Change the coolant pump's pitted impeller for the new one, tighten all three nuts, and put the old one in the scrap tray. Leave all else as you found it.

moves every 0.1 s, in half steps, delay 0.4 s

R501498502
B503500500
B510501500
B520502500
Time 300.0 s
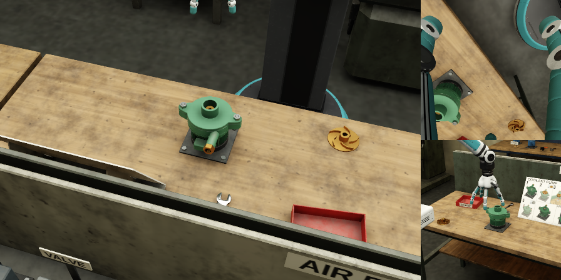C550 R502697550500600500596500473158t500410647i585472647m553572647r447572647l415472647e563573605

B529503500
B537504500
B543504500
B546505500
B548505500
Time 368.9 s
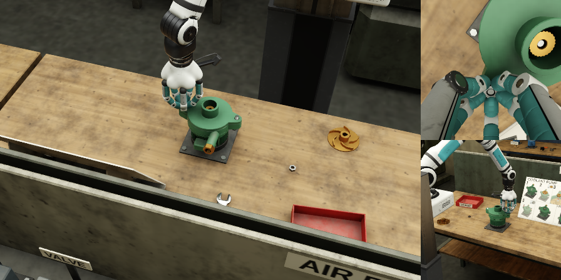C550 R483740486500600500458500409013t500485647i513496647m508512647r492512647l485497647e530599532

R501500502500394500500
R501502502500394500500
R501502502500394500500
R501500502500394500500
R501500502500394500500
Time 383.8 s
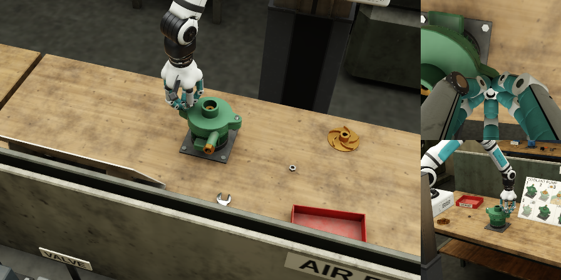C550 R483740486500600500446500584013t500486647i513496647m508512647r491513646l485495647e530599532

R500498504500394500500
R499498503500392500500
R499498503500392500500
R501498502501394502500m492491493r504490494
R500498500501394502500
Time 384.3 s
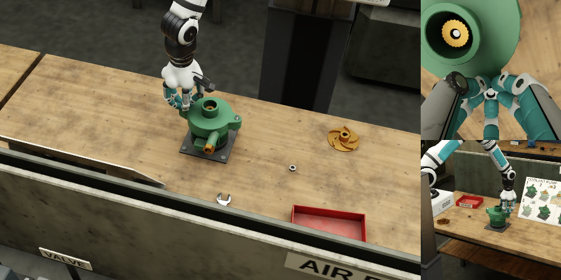C550 R484740486500600500400500501013t500486647i513496647m509511647r492513646l485496647e530599532

R498498501500394500500
R498498501500394500500
R498498501500394500500
R498498501500394500500
R500498500498394501500
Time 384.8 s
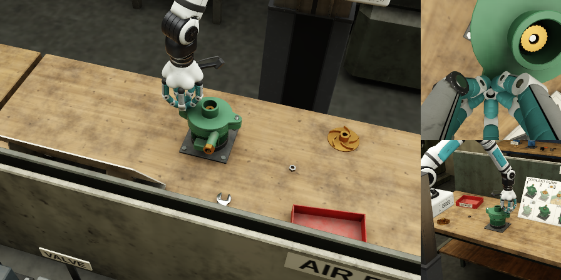C550 R484740486500600500446500416013t500486647i513496647m508512646r491513646l485495647e531599532

R500498500498394501500
R500498500500394500500
R500498500500394500500
R501500502500394500500
R501498502500394500500
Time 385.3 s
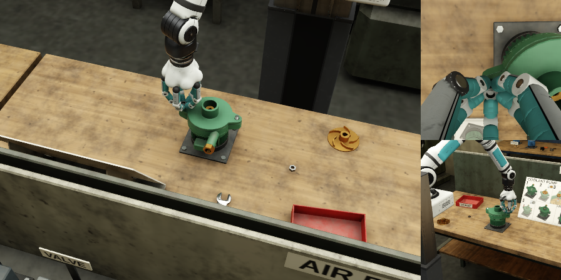C550 R484740486500600500541500409013t500486647i513496647m508512646r491512646l485495647e530599532

R503498501500394500500
R503498501500394500500
R503498501499394498500
R503500501499420498500
R503500501500464500500
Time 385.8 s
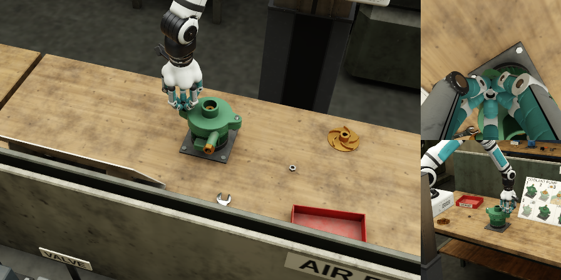C550 R483740486500600500599500485013t500486647i513497647m508512646r491513646l485495647e530599532

Ri489502494m493491495r505489494l515504492
hold
Rm493492495r505490494
Rt500505497i495501497m497496497r502495497l507502496
R504500503500504500500t500499500i500501500m500500499r500500499l500501500
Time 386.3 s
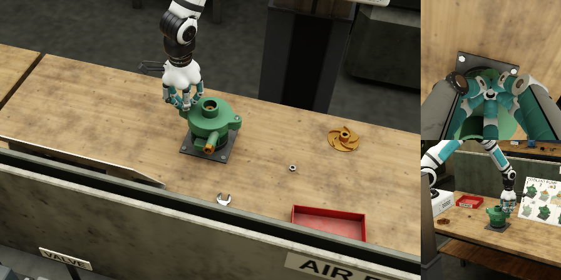C550 R483740486500600500582500557013t500486647i513497647m508512646r491513646l485495647e530599532

R504500503500508500500i501500500r500501500l499500500
R503500501500512500500m500501500r499501500
R503500501500538500500t500500499i500500499m500501500l500500499
R503500501500576500500t500499500i501499500m501502500r499501500l499499500
R501498502500598500500t500494499i505498499m503505499r497504500l495498499
R501498502498606501500t500493499i507497499m505506499r496505500l493497500
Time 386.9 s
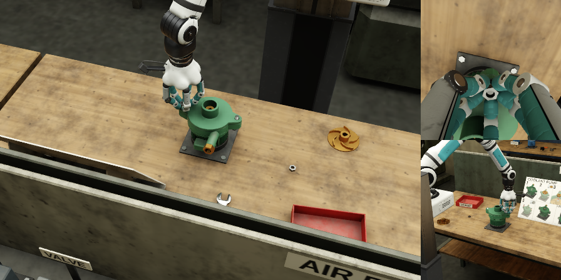C550 R483740486500600500584500554016t500484647i514496647m509512646r490514646l483495647e530599532

R501498502498606501500t500495499m503504500l495497500
R501498502500606500500t500499500i503499500m502501501r499501501l499499500
R501498502500606500500m500500501l501500500
R501498502500606500500
R501496502500606500500
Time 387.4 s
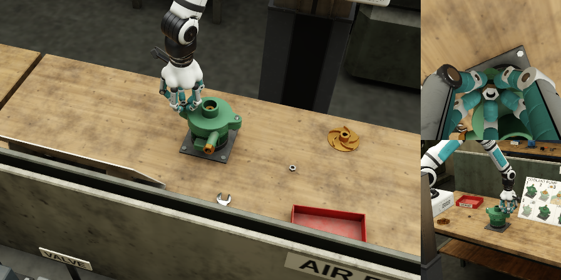C550 R484740486500600500598500479028t500478646i520494646m512518646r487518646l479493646e530599532

R501498502500606500500
R501498502500606500500
R501498502500606500500
R501498502500606500500
R501498502500606500500
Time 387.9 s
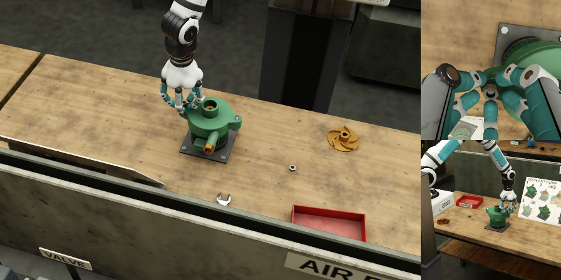C550 R483740486500600500536500407029t500478646i522493646m513518647r487518647l479493646e530599532

R501498502500606500500
R501498502498606501500
R501500502498606501500
R501498502500606500500
R501498502500606500500
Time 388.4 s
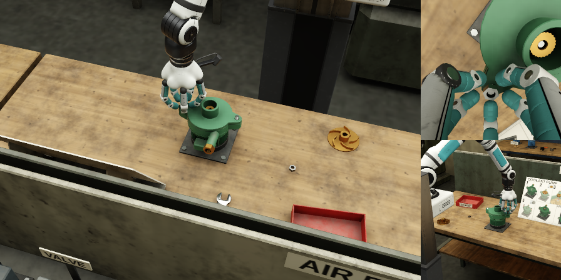C550 R484740486500600501441500419029t500478646i522493646m513518647r487518647l479493646e530599532

R501498502500606500500
R501498502500606500500
R501498502498606501500
R501498502498606501500
R501498502500606500500
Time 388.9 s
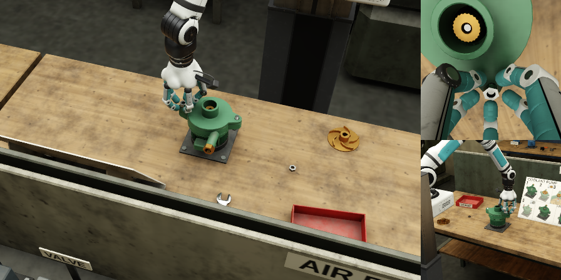C550 R484740486500600501400500506029t500478646i522493646m513518647r487518647l479493646e530599532

R501498502500606500500
R501498502500606500500
R501498502500606500500
R501498502500606500500
R501498502500606500500
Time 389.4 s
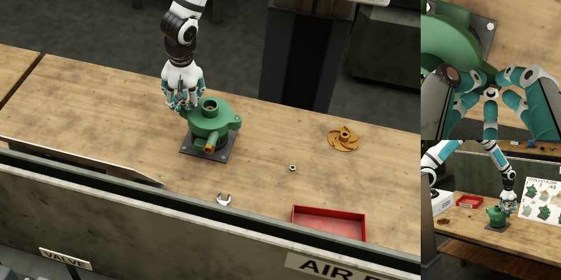C550 R483740486500600500450500587029t500478646i522493646m513518647r487518647l479493646e530599532

R501498502500594500500
R503498501500554500500
hold
hold
hold
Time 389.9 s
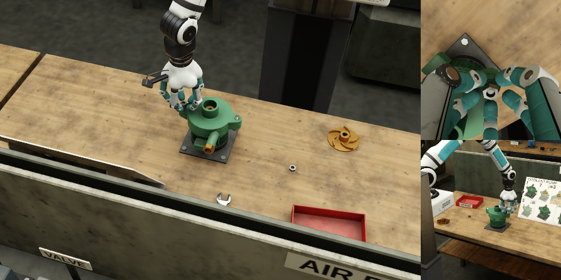C550 R483740486501600500545500589029t500478646i522493646m513518647r487518647l479493646e530599532

Rt500502500i499500500m499498500r502498500l502501500
R501498502500496500500t500504500i496501500m497496500r503496500l504502500
R501498502500494500500t500504500m497496500r503496500l504502500
R501500502500494500500t500504500i496501500m497495500r503496500l505502500
R501498502498494501500t500504500i496501500m497495500r503496500l505501500
R501498502498486501500t500504500i496501500m497495500r504495500l505501500
